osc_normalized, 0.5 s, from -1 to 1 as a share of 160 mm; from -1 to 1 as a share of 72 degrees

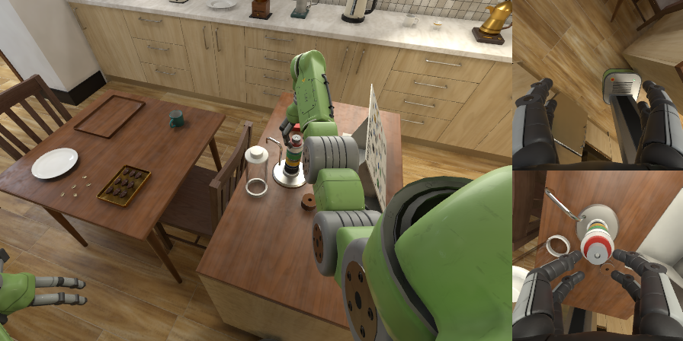R 592 -460 204, -6 2 -100, -36 -93 0, 44, tips 18 -30 146, 18 30 147, -18 29 147, -18 -29 146. L 416 307 201, 0 0 -100, 0 -100 0, 126, tips 18 74 147, 18 -74 147, -18 -74 147, -18 74 147. Base. Head -28 50. Camera 102 -37 799, 57 -30 -77, -47 -88 0

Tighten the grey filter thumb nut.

[-0.005, -0.002, 0.000, 0.001, 0.001, 0.019, 0.66, 0.000, 0.072, 0.000, 0.000, -0.086, 0.000, 0.000, -0.074, 0.000, 0.000, 0.074, 0.000, 0.000, 0.000, 0.000, 0.000, 0.000, 0.000, -1.00, 0.000, 0.000, 0.000, 0.000, 0.000, 0.000, 0.000, 0.000, 0.000, 0.000, 0.000, 0.000, 0.000, 0.000, 0.000, 0.000, 0.000]
